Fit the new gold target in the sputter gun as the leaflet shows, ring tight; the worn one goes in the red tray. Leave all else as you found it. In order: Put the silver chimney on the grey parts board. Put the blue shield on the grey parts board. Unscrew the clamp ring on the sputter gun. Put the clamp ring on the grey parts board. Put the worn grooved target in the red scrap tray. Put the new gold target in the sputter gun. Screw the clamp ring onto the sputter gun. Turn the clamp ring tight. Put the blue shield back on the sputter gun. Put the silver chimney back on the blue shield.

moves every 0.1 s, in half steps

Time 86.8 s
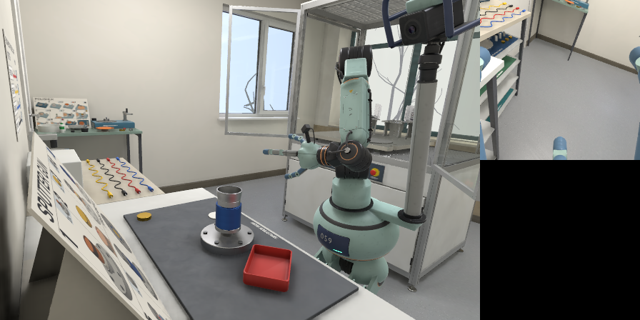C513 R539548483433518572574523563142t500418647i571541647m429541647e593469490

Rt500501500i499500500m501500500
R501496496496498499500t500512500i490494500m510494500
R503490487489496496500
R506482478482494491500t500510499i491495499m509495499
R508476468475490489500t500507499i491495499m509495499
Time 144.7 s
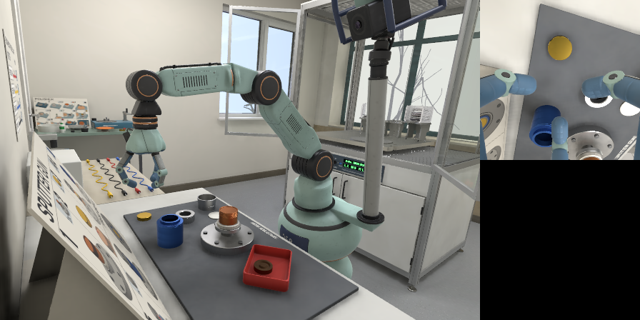C513 R440561424501600500594499534049t500466637i527516633m473515633e514494470

R478570515500510502500
R491560506500508502500
R496540501500506502500m499500500
R500520500
hold
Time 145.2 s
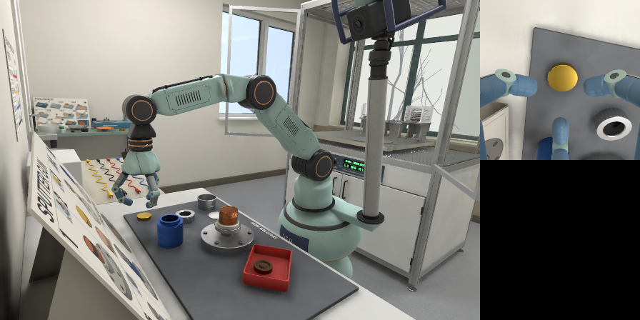C513 R437574426500600500596500528050t500467634i528516633m472517634e511497470

hold
R501522504
R501546506
R501548504
R502538502
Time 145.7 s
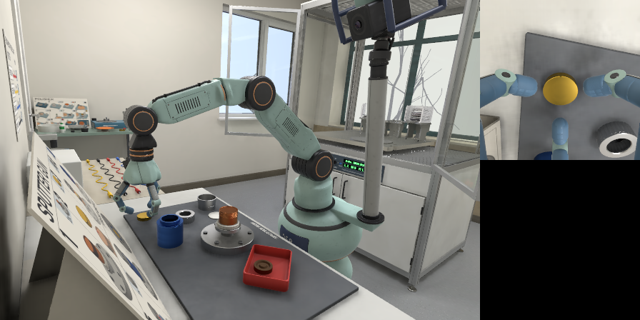C513 R437582427500600500596500528050t500467634i529516633m471517634e510498469

R502524502
R500514500
hold
hold
hold
Rt500511499i490494499m511494499
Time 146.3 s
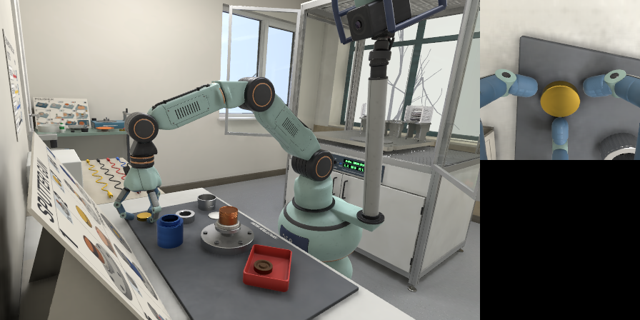C513 R437585427500600500596500528050t500468634i529516633m471517634e510498469

hold
Ri491495499m509495499
Rt500502499i499499499m501499499
Rt500504497i496498497m504497497
Rt500507496i492496495m508495495
Rt500509496i490494494m510494494
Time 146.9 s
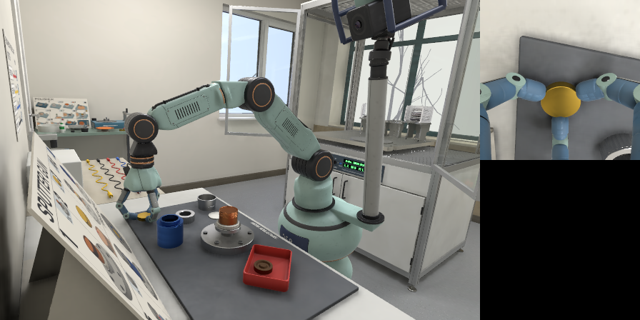C513 R437585427500600500596500528033t500476633i522513633m479512633e510498469

Rt500508496
hold
hold
R500480500
R504458499
R515434495500494500500
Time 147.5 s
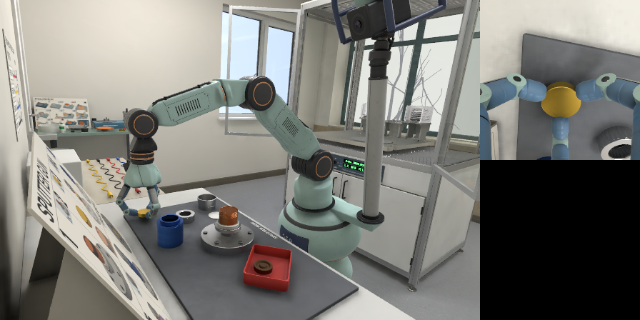C513 R438581427500600500596500528032t500477633i522513632m479512633e511497470

R530422486500488500500
R550424475500484500500
R571434467500482498500
R588450462500480498500
R595468456500480500500
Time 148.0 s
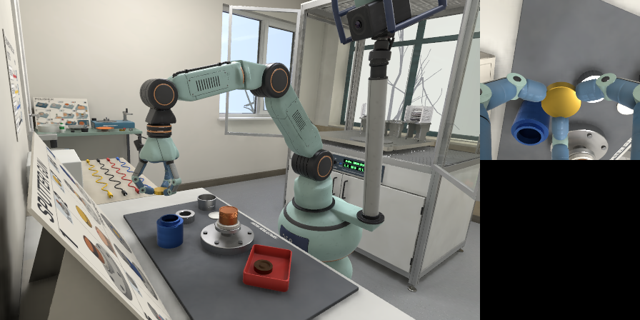C513 R453563420500600500591501542032t500477633i522513632m479512633e523486471

R597482454502480500500
R599490455502480498500
R599496455500480498500
R597498456500480498500
R593500456500478498500
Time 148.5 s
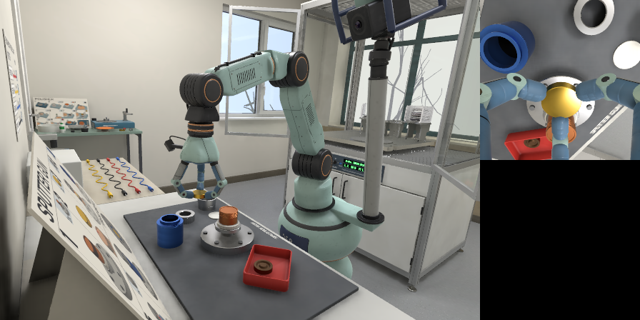C513 R480561408499600500581500558032t500477633i522513632m479512632e536479472

R586500460500480498500
R567502470500484498500
R545506479500486498500
R522506489
hold
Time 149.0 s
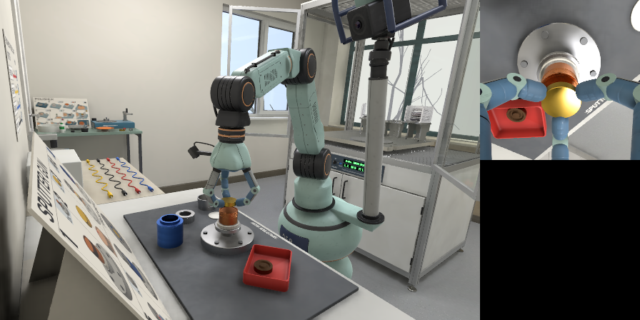C513 R496562401500600500572500569032t500477633i522513632m479512632e541477472

hold
hold
R498504498
R497508496
R498512498
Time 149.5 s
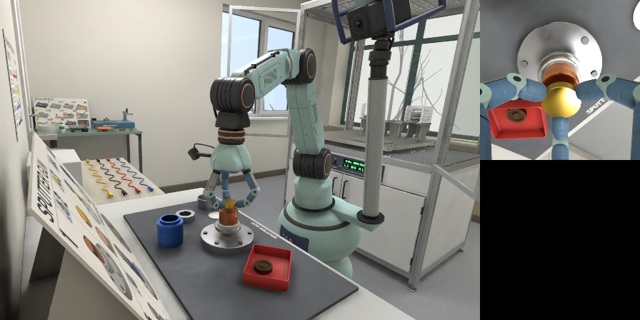C513 R496563401500600500572500569032t500477633i522513632m479512632e541477471

R500512500
R500512500
R500512500m510495495
hold
hold
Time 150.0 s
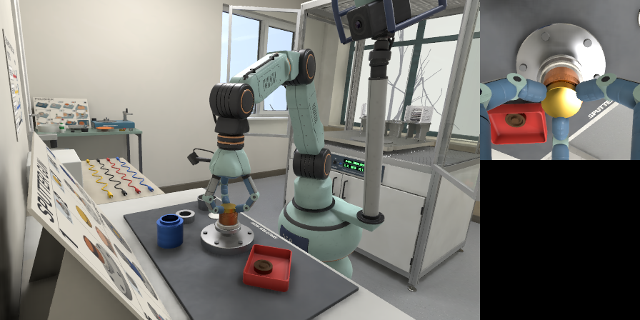C513 R496565401500600500572500569032t500477632i522513632m479513632e541477471

Rt500505498i493495497m507496497
Rt500502499i497498499m503499499
R500500500t500499500i501500500m499500500
R500496500t500497500i503502500m497502500
R500482500t500495501i504503500m496502500
R500466500t500494501i504502500m495502500
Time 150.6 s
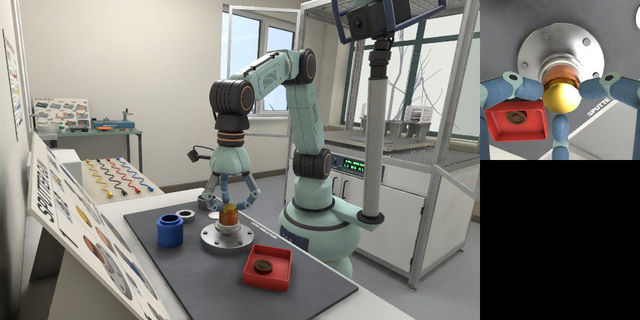C513 R496563401500600500572500569040t500473633i525515633m476514633e541477471

R500460500t500496500i502501500m497501500
R500462500
R500476500
hold
hold
hold
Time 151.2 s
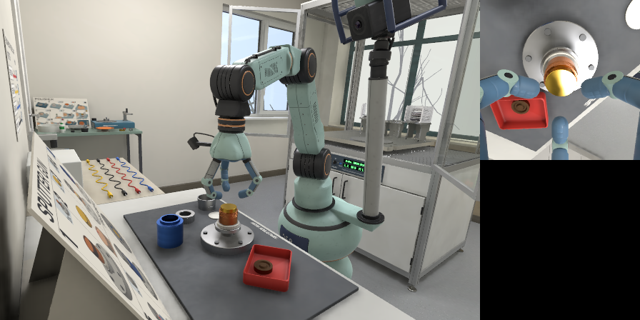C513 R496556401500600500572500569045t500470633i526516633m474515633e542476472

hold
Rt500494505i505503505m495503505
Rt500479513i519511513m481511513
Rt500466515i530517515m470517515
Rt500459508i535520509m465520509
Rt500471501
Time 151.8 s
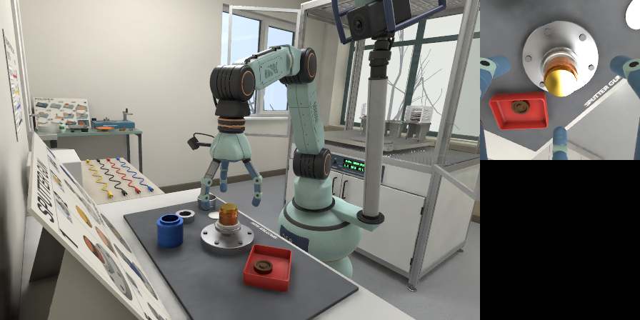C513 R496556401500600500572500569123t500430649i560535649m440534649e542476472

Rt500482498i516509498m484509498
hold
hold
Rt500499500
R500496500t500507501i494496500m506497500
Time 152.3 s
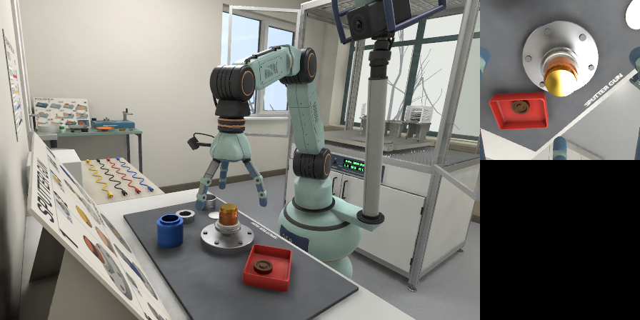C513 R496556401500600500572500569142t500418647i570541647m430540647e542476472

R496478503500504500500t500514500i490494500m511494500
R488464511500508500500t500512500i490494500
R468466531500512500500t500508499i491495499m509495499
R447476550500514500500t500505500i491495500m510494500
R431488561500516500500t500505500i490494500m510494500
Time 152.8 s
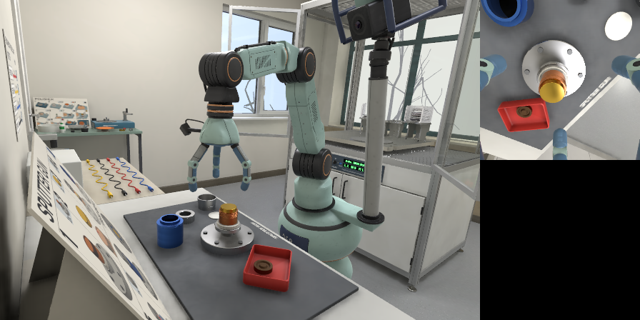C513 R487549408500600500579500562111t500434647i555532647m446531647e541475475

R426496566500516500500t500506500i490494500m510494500
R426502566500516502500t500507500i496498500m504498500
R429512563500518502500t500508500i496498500m504498500
R439540553502518502500t500508500m502499500
R453568540502516500500t500499500i494497500m506496500
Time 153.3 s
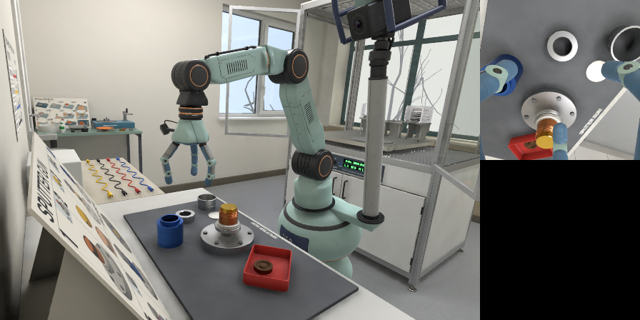C513 R468555424500600500588500548092t500445647i547527647m454527647e536476478

R472582524500514500500t500501500i499499500m501499500
R488580513500514502500t500499500i499499500m501499500
R495564505500512502500t500506500i494496500m505497500
R498542502500508502500t500503500i501501500m498501500
R500522500
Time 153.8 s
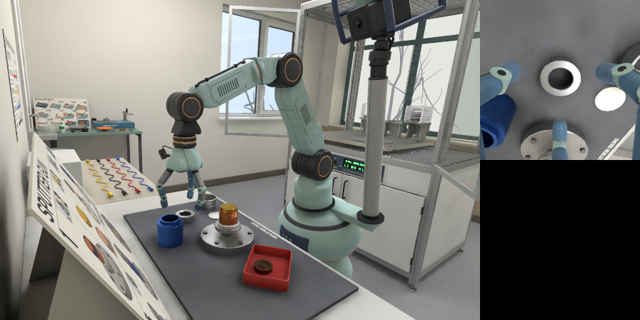C513 R465572427500600500592500539085t500447647i543525647m457525647e531479476

hold
hold
hold
R502518500t500506500i494496500m506497500
R502534500t500511500i490494500m511494500
